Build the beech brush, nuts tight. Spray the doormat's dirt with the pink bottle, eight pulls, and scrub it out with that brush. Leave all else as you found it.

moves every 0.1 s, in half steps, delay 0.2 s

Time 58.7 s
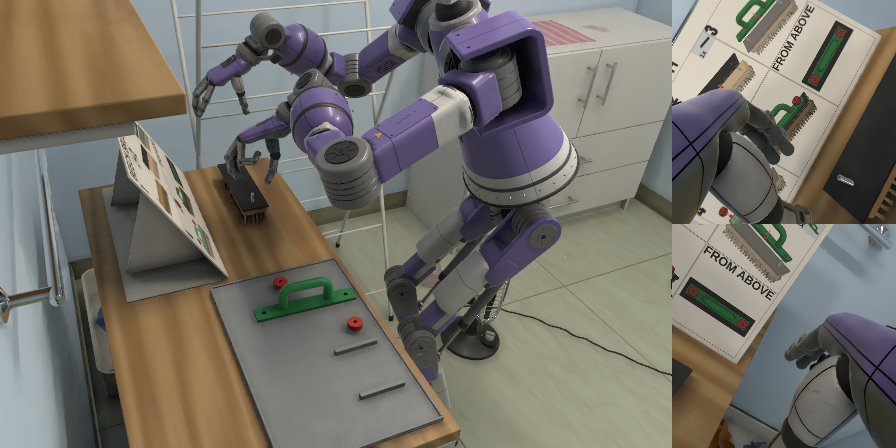C535 R434663598490599496409490460096t515488623i521606624m504606625r487607622e516655644 L462667526488596474599510491049t515486625i524422626m506422625r490460566e514626460

L533504428507536490500i500499500r500500501
L533506428507536490500
L533504428505534491500
L532506426505534491500
L532506426507536490500
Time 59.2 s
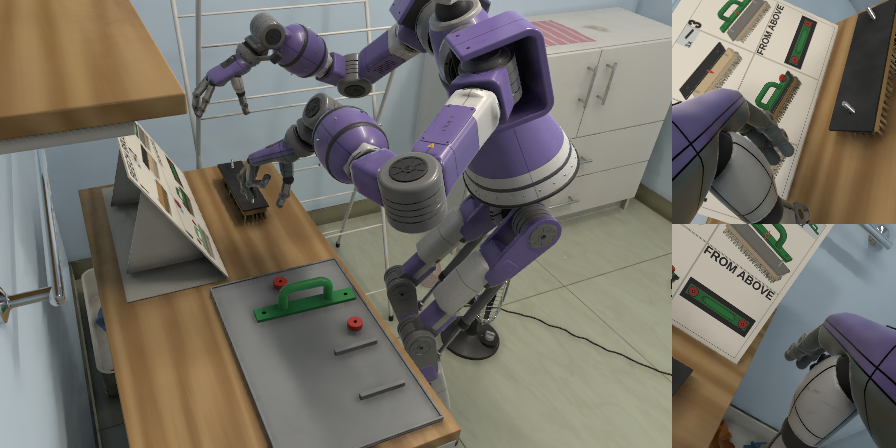C535 R434663598490599496409490460096t515488623i521606624m504606625r487607622e516655644 L470668509488598482593504462045t515484624i524424625m506423625r490460566e534619442

L534506425507536490500
L534504425507536490500
L533504423505536491500
L529504425505536491500
L530504427507536490500
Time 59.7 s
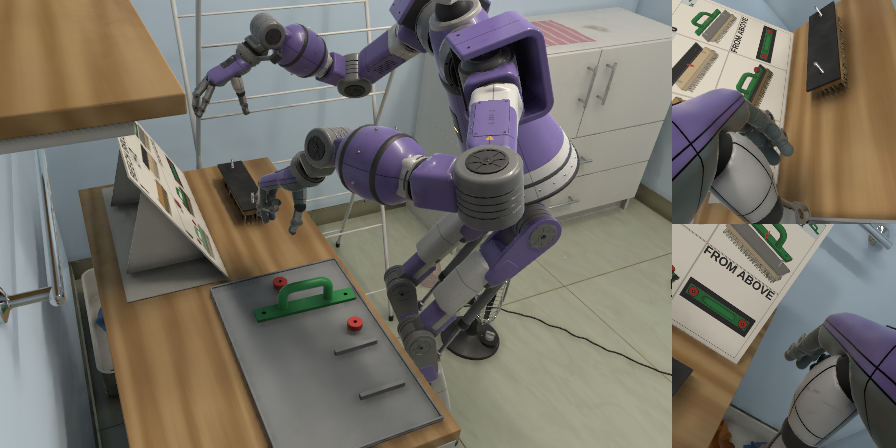C535 R434663598490599496409490460096t515488623i521606624m504606625r487607622e516655643 L479670490491599490576500435045t515484624i524423625m506423625r490460567e558609432

L533504428507536490500
L532504430506536493500
L530504436506534493500
L525502444506528493500
L519502460504520494500
